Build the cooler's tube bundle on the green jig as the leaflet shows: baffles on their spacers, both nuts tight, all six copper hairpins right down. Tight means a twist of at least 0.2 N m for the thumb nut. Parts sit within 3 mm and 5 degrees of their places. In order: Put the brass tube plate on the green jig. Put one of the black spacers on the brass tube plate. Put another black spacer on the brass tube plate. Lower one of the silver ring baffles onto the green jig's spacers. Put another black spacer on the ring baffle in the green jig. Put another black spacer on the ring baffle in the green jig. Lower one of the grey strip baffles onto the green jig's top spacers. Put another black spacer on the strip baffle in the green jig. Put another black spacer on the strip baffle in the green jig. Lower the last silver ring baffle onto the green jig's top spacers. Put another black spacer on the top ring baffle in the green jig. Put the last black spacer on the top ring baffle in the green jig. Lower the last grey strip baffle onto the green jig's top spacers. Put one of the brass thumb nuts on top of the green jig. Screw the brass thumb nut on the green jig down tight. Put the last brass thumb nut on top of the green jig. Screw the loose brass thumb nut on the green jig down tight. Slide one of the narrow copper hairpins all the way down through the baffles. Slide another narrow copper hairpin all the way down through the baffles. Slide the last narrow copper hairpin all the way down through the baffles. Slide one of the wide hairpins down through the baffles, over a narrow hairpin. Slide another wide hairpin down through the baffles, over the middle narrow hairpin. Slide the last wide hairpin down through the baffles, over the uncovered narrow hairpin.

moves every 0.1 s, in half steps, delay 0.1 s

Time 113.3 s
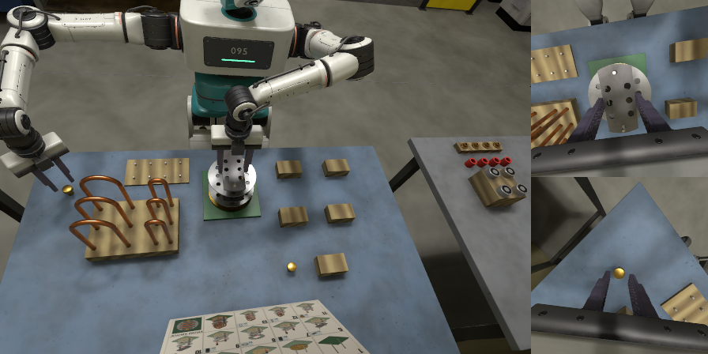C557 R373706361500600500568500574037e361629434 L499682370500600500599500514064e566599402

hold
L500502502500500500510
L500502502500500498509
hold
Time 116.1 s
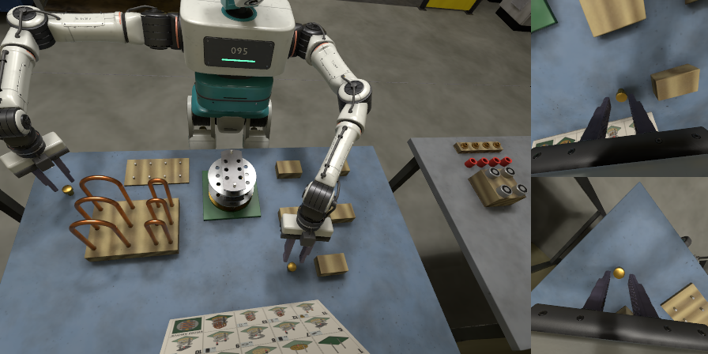C557 R373706361500600500568500574037e361629434 L550707310499596473600500497037e577626397

hold
hold
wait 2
L498498500
hold
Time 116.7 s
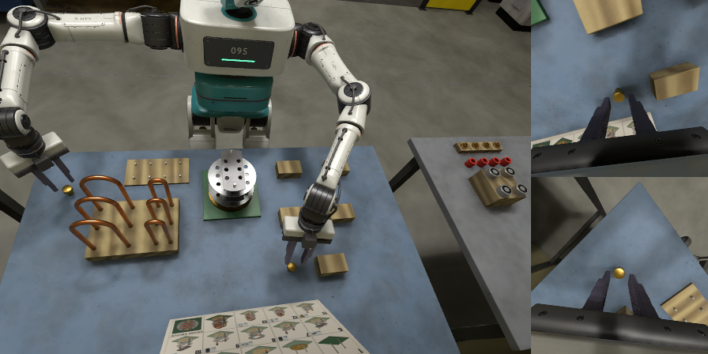C557 R373706361500600500568500574037e361629434 L550707310499596472600500497037e577626397

hold
hold
L498516496
L497532492
L497534492
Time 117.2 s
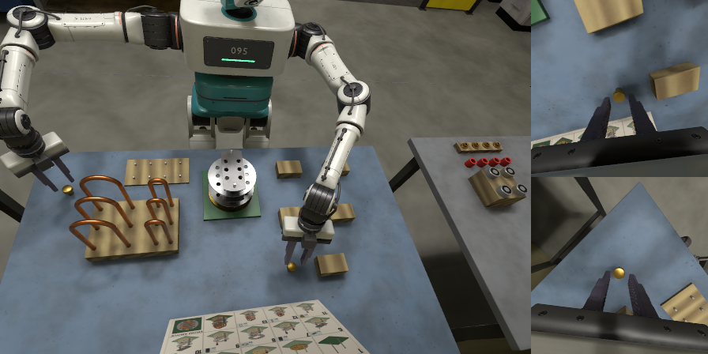C557 R373706361500600500568500574037e361629434 L549709309499596473600500497037e575629396

L499528492
L501526492
L500524494
L498514496
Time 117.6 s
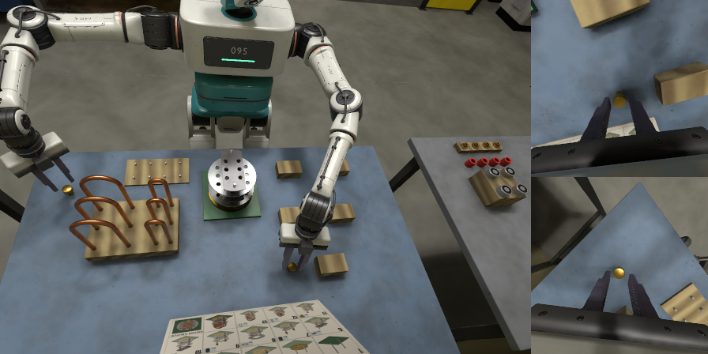C557 R373706361500600500568500574037e361629434 L549716307499596473600500497037e572633395

hold
hold
L500500500500500500478
hold
hold
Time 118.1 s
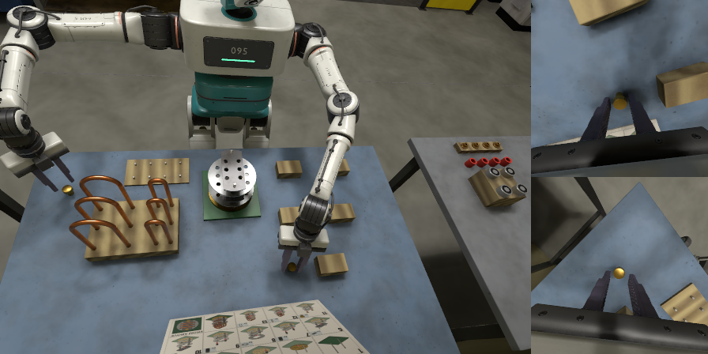C557 R373706361500600500568500574037e361629434 L549717307499596473600500497037e572634395

hold
hold
hold
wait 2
L491474513500506500500
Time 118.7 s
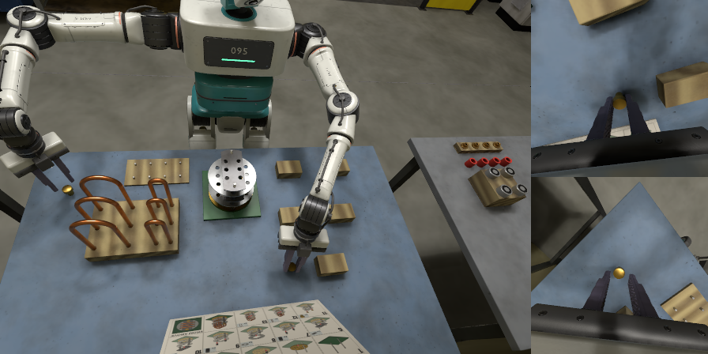C557 R373706361500600500568500574037e361629434 L549717307499596472600500497025e572634395

L480448529500514500500
L464424550500520500500e549430522
L449418570502526500500e546424525
L442416580502528500500e542428529
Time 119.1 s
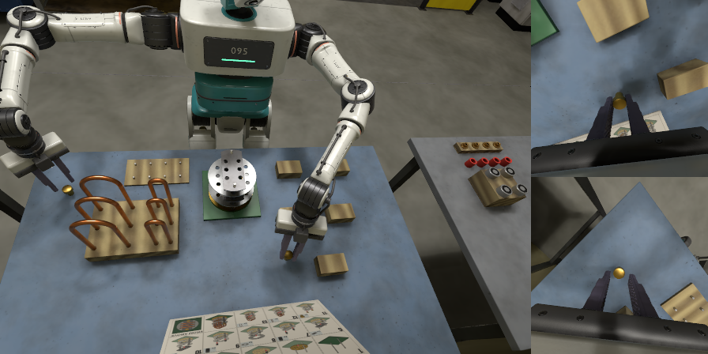C557 R373706361500600500568500574037e361629434 L542702317495596472599500483025e582620399

L438418582502530502500e532436528
L434420581502530502500
L430424581502530500500
L426428581502530500500
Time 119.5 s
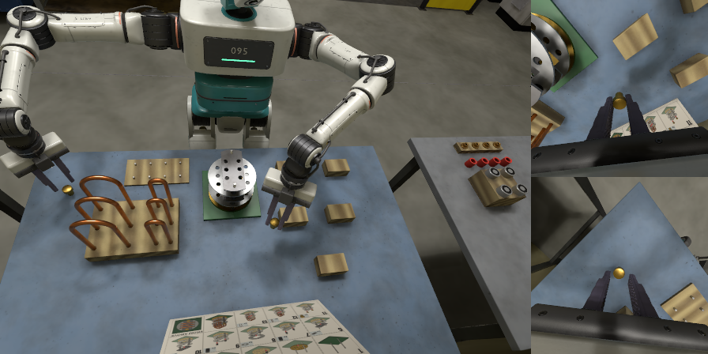C557 R373706361500600500568500574037e361629434 L528685335489596474592500461025e587608405

L422432581502528500500e491456515
L414438576502528500500e479460509
L409448570502528500500e468468500
L418472548502524500500e463482491
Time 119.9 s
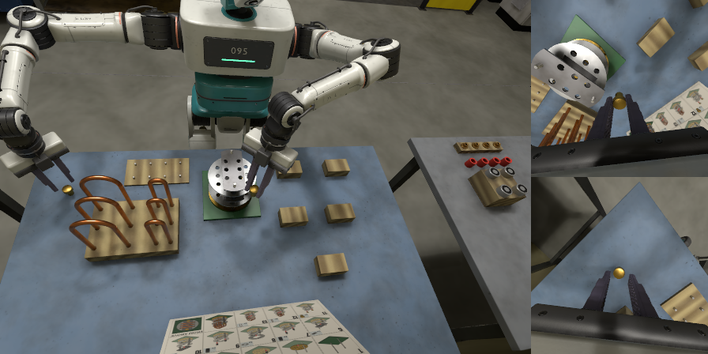C557 R373706361500600500568500574037e361629434 L510672351484596477582500443025e583599407

L436494525500518500500e465496487
R500500500 L463502507e479504490
L488502501500502502500e494502498
hold
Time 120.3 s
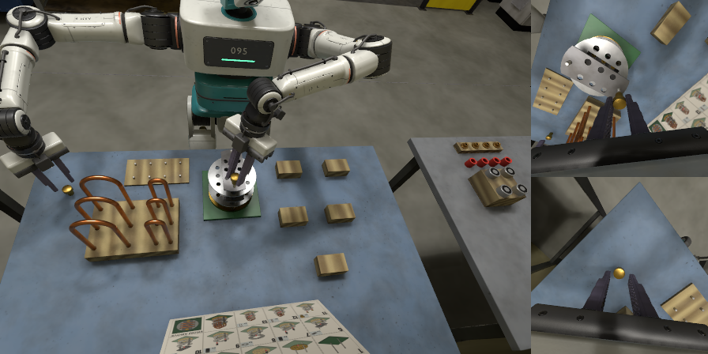C557 R373706361500600500568500574037e361629434 L501672355482596479577500436025e578599405

hold
hold
hold
L502510500
L502522500
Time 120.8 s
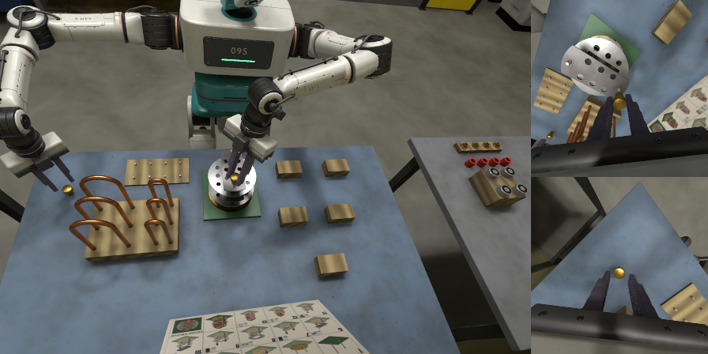C557 R373706361500600500568500574037e361629434 L501672355482596479577500436025e579599405

L500526500
L500522498500500500511
L500512500
hold
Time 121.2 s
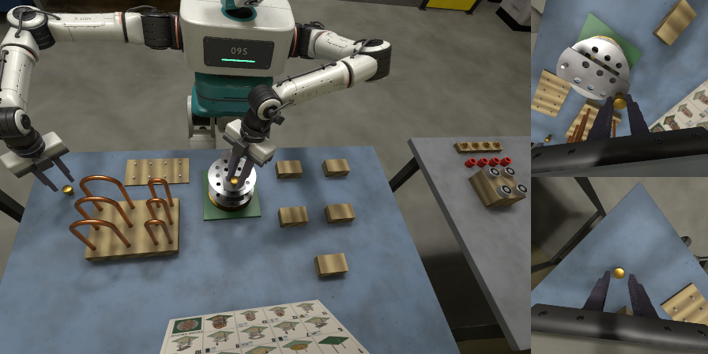C557 R373706361500600500568500574037e361629434 L501676355482596479577500436025e579601404

hold
hold
hold
hold
